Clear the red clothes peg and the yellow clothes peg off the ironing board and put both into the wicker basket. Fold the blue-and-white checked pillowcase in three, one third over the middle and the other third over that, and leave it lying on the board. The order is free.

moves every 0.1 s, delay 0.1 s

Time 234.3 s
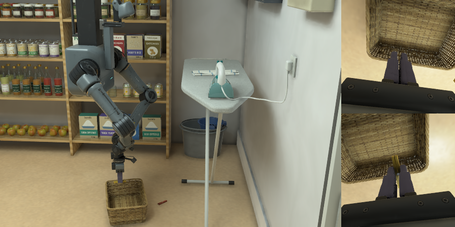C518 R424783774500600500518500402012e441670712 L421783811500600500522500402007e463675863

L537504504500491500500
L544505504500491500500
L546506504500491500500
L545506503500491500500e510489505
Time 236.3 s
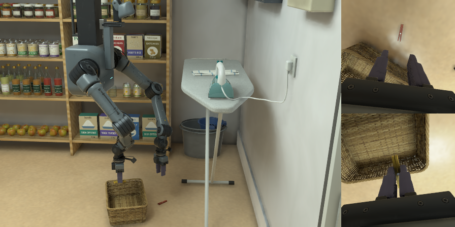C518 R424783774500600500518500402012e441670712 L485791816500600500562500422040e472666865

R500501500 L500502500
R500506500e500507499 L500506500e500506500
R500513500e500514499 L500512500e501513501
R499519500e500519499 L500518500e501519501
R500523500e500521501 L500523500e499522499
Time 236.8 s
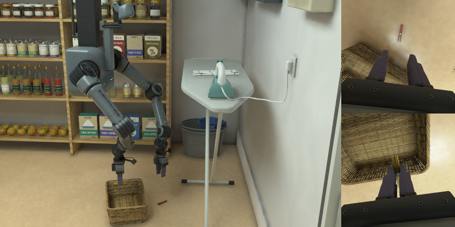C518 R425787774500600500518500402012e440675712 L485795816500600500562500422040e472671865

R500526500e499523502 L499527500e497524497
R500523500e499522501 L499524500e499522498
R500522500e500521500 L500522500e499521499
R501520500e500520500 L501520500e500520501
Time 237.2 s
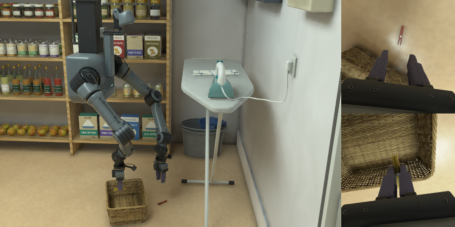C518 R424798774500600500518500402012e440685712 L484806816500600500562500421040e471681863

R501519500e500520499 L500519500e500520501
R500519500e500520499 L500519500e501519501
R500521500e500520500 L500521500e500521500
R500520500e501520500 L500520500e500520500
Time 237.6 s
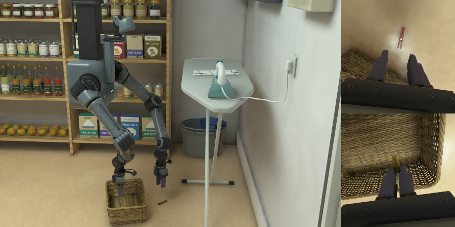C518 R424807774500600500518500402012e440694712 L485815816500600500562500422040e471690864

R500519500e500520500 L500520500e500520501
R500520500e500520500 L501521500e500520500
R500521500e500520500 L500521500e500520500
R500517500e501519499 L500517500e502518503
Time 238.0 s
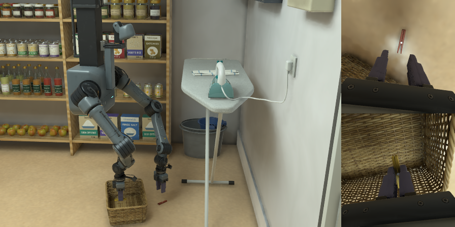C518 R424816774500600500518500402012e440703712 L485824816500600500562500422040e471699863

R500511500e501516497 L500511500e503514505
hold
hold
hold
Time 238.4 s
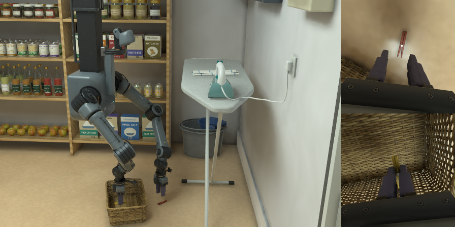C518 R424819774500600500518500402012e440707711 L485828816500600500562500422040e472702865

L499501500
R499501500
L500502500
L502507500
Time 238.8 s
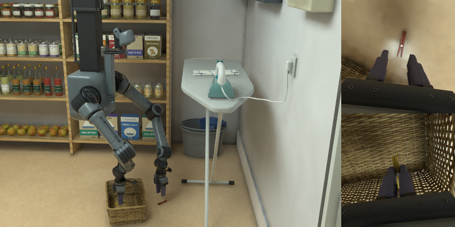C518 R424820774500600500518500402012e440707711 L485828816500600500562500422040e472703865

L504514499500499500500
L505521499
L505525499500499500500
L503524499500499500500
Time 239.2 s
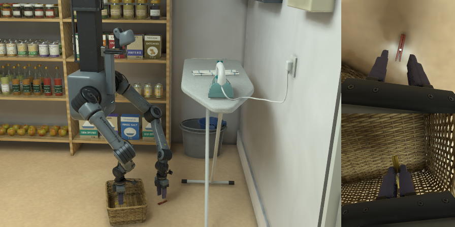C518 R425820774500600500518500402012e440707711 L487837816500600500563500422040e468707857

L501520499499499500500
L500516500
L501511501
L501505501
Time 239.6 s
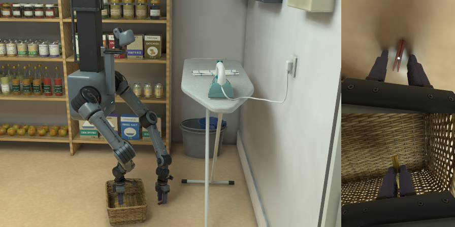C518 R424820774500600500518500402012e440707711 L487843816499600500564500423040e462712850

hold
L500501500
hold
hold
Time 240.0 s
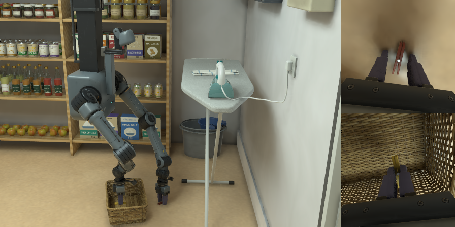C518 R425820774500600500518500402012e440707711 L487844816500600500564500423040e461712849

L500500500500500500468
hold
hold
hold
hold
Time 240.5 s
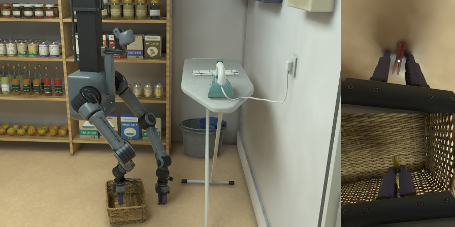C518 R424820774500600500518500402012e440707711 L487844816500600500564500423018e461712849

hold
L500498500
L500489500500500500496
L500478500
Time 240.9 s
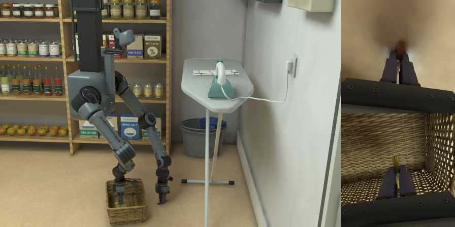C518 R424820774500600500518500402012e440707711 L487843816500600500564500423012e463711852

L501468501
L499461501500501500500
L497458500500504501500e521475527
L494458499501506501500e519475522
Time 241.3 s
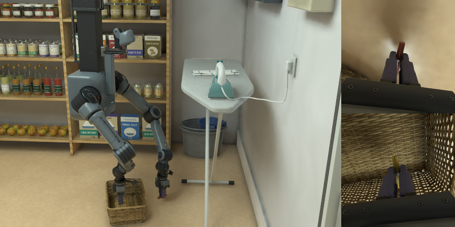C518 R425820774500600500518500402012e440707711 L487828816500600499563499422012e473702866

L491459498501506501500e515477520
L489461498500506500500e512479518
L489466499500507500500
L490471500501507501500
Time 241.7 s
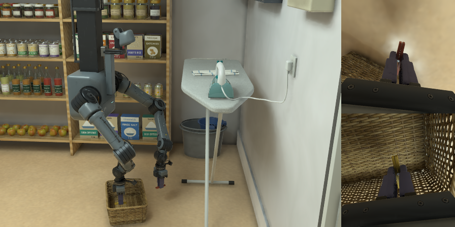C518 R425820774500600500518500402012e440707711 L482809815501600500554499416011e478692874

L492478499501506501500
L494485499500506500500
L496493499500504500500
hold
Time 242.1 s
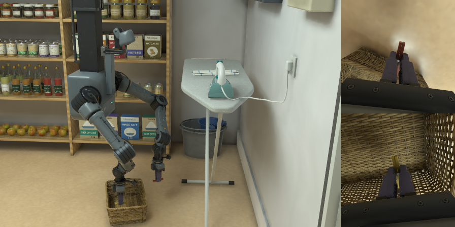C518 R425820774500600500518500402012e440707711 L480802815500600500547500412011e480689876

hold
L500500500
L498500500500501500500
L488500501500504500500
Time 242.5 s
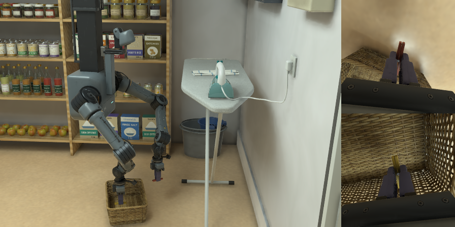C518 R425820774500600500518500402012e440707711 L479802815500600500546500411011e480689876

L475500502500508500500
L462500503500510500500
L454500503500510500500
L451501503500510501500e495508501
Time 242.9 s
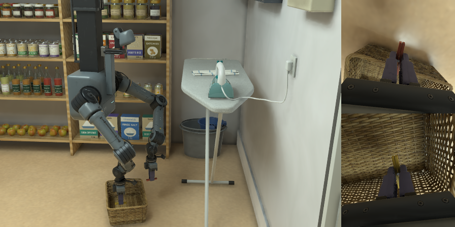C518 R424820774500600500518500402012e440707711 L462802816500600500532500405011e478691877

L451501501499510501500e495509497
L452501497499510500500e494512492
L452501495500509500500e493515487
L451501493e490518484
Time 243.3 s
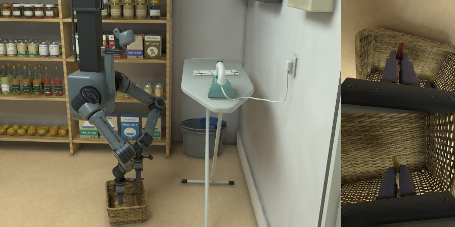C518 R425820774500600500518500402012e440707711 L443802816500600500519500402011e476696874

L452503491500502500500
L454509492
R500502500 L459518493
R501509501 L472531495
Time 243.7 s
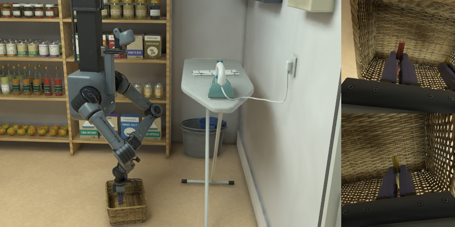C518 R425821774500600500518500402012e440707711 L421808812500600500518500402011e469706867

R501517502 L486542498e486515486
R502525503 L496546499e484515492
R503530503e485515509 L501546500e480517498
R502528502e484515507 L500542501e480516498
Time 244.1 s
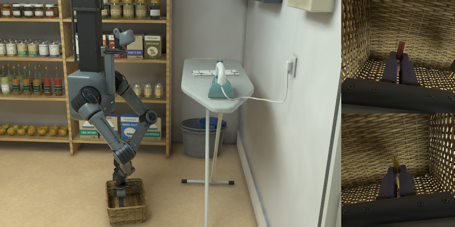C518 R426830775500600500518500402012e437712716 L419826811500600500518500402011e460714863

R500524500 L499535500e480515499
R501518501 L500526499e484511499
R502513501 L502519501
R502506501 L502510501
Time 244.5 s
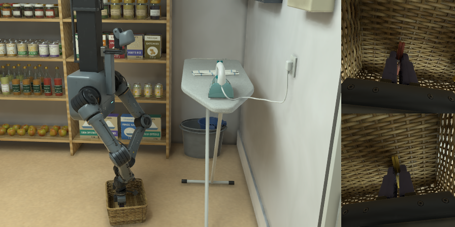C518 R425839775500600500518500402012e433716720 L419839811500600500518500402011e453719861

hold
R500500499
hold
hold
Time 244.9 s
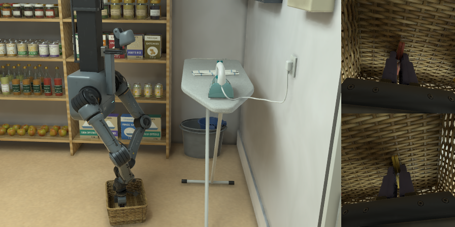C518 R426839775500600500518500402012e433716720 L419839811500600500518500402011e453719861

hold
R501501500 L501501500
R501503500 L501503500
R500505500501499500500 L500505500
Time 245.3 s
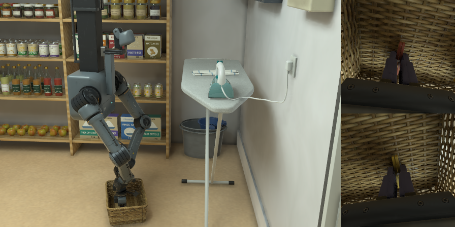C518 R426840775500600500518500402012e433716721 L419840811500600500518500402011e453719861

R499506500 L499506500
R499506500 L499506500
R499505500 L500505500
R500500500 L500499500
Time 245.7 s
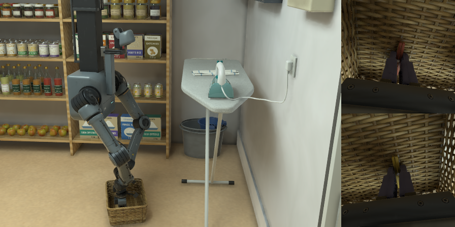C518 R426842775500600501518501402012e432716721 L419842811500600500518500402011e452720860

L500497501
hold
hold
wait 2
R499500501500500500528 L500500500500500500529
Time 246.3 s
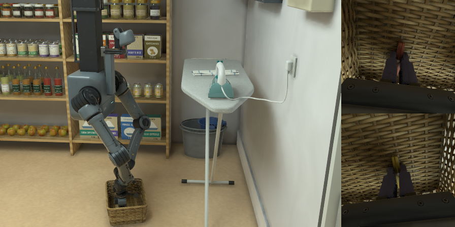C518 R426842775500600501518501402012e433716721 L419842812500600500518500402011e452720860

hold
L500500500
hold
hold
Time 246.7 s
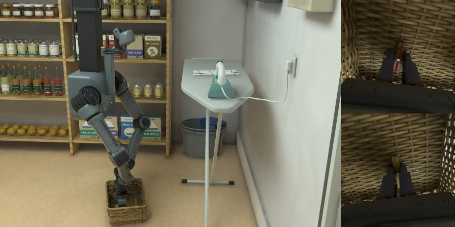C518 R426842775500600501518501402027e432716721 L419842812500600500518500402035e452720860

hold
R500499500 L500499500
R500489500 L500490500
R501478500 L500478500
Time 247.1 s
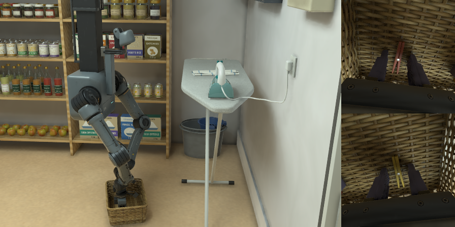C518 R425838775500600501518501402040e433716720 L419838812500600500518500402040e453719861

R501467499 L501467499
R501459499 L501459500
R501456500 L501456499
R500456500 L500456500e510491513
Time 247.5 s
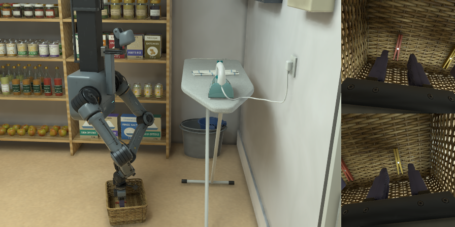C518 R426823775500600501518501402040e437710711 L419823811500600499518500402040e458715868

R499456500 L499455500e508492510
R500456500 L499455500e505494508
R500455500 L500456500
R500456500 L500457500
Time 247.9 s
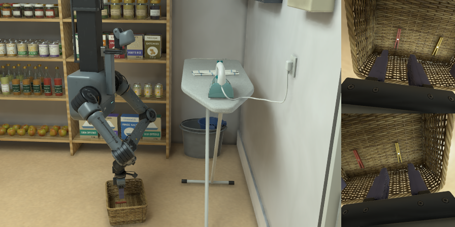C518 R426801775500600501518501402040e440704705 L419801811500600499518499402040e461712873

R500461500 L500461500e510494488
R500467500e512490503 L500467500e520487476
R500475499e516487507 L501475499e521484474
R501482500e517485509 L501482500e516486478
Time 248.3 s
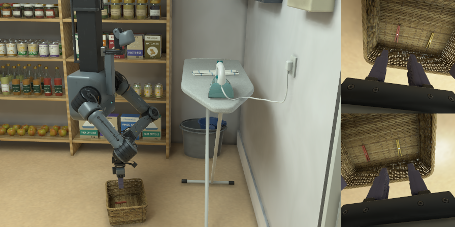C518 R426788775500600501518501402040e445699705 L419788811500600499518499402040e468707866

R500490500e512490507 L500490501e509491486
hold
hold
hold
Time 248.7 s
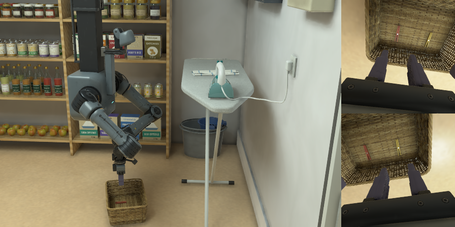C518 R426786775500600501518501402040e448697707 L419786811500600500518500402040e471705863

hold
R501500500
hold
hold
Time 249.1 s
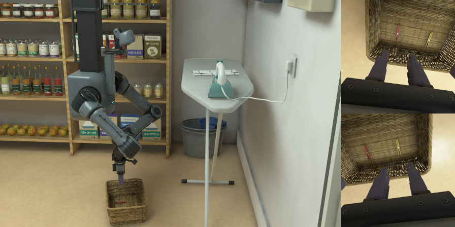C518 R426786775500600501518501402040e448697707 L419786811500600500518500402040e471705863

hold
hold
hold
hold
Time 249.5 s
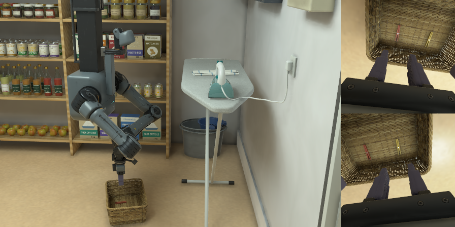C518 R426786775500600501518501402040e448697707 L419786811500600500518500402040e471705863

hold
hold
hold
hold
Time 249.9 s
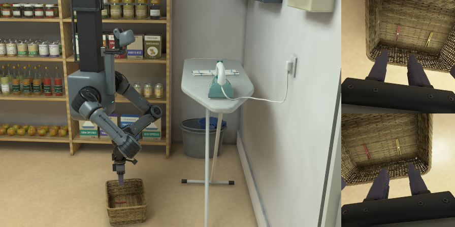C518 R426786775500600501518501402040e448697707 L419786811500600500518500402040e471705863

hold
hold
hold
hold
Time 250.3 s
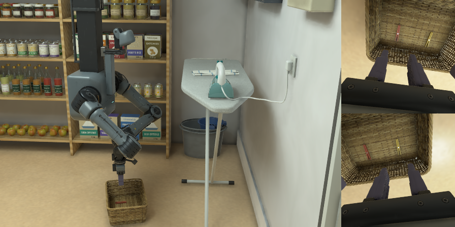C518 R426786775500600501518501402040e448697707 L419786811500600500518500402040e471705863

done
